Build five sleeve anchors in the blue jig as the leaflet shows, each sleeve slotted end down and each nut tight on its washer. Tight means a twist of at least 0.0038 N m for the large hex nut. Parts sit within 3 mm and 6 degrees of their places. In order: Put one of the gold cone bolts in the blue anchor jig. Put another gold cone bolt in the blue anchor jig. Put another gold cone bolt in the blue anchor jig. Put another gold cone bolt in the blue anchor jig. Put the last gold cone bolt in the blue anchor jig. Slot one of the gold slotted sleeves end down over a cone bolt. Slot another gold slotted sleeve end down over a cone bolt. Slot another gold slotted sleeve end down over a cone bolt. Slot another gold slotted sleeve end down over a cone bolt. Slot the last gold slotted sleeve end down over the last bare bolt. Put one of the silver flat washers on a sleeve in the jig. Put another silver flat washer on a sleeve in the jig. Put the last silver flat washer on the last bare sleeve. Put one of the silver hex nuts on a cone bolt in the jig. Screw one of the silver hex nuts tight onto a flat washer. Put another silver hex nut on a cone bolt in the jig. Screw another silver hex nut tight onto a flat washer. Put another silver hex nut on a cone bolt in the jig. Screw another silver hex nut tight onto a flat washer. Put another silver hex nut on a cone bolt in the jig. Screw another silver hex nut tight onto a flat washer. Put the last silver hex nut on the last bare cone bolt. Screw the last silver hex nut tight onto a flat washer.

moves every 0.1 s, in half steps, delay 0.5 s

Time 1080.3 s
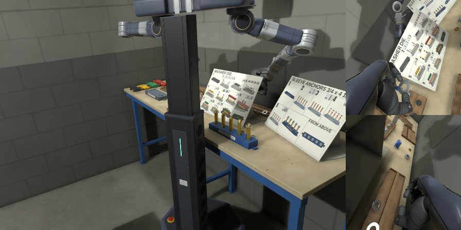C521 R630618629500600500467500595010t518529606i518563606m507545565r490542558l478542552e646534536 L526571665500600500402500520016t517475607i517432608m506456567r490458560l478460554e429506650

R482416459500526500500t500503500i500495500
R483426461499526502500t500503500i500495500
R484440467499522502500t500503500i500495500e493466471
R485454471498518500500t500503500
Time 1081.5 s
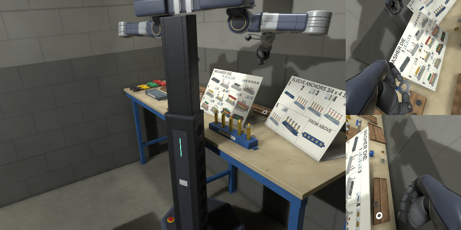C521 R623570611500600500512500599000t518539607i519552609m507544574r490541566l478539560e642514510 L526571665500600500402500520016t517475607i517432608m506456567r490458560l478460554e429506650

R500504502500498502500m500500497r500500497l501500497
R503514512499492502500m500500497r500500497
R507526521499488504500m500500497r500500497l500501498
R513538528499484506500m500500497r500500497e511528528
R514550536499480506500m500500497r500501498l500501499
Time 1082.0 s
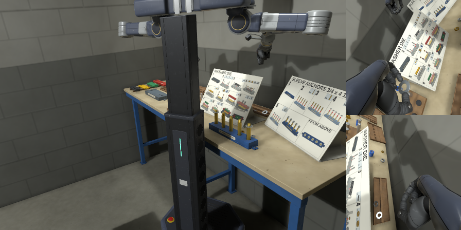C521 R623570611500600500512500599000t518540606i519551608m507544572r490540564l479539557e642514510 L526571665500600500402500520016t517475607i517432608m506456567r490458560l478460554e429506650

R513562540501476506500m500500497r500501498l500501499
R512572542503474505500m500501498
R510584543503474503500r499501499l500501499e506550552
R507594539502476501500e503548557
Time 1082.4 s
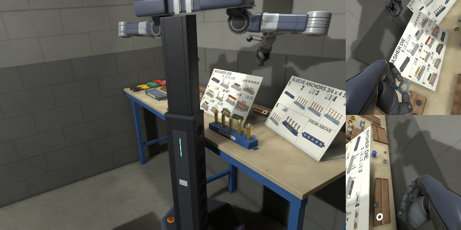C521 R624574614498600499506501600000t518540606i519551608m507544569r490540561l480539554e643515513 L526571665500600500402500520016t517475607i517432608m506456567r490458560l478460554e429506650

R506598536504476499500r500501499e498546554
R504600528505478497500e493544551
R503598520505480495500e492540547
R503588512502484491500e491536541
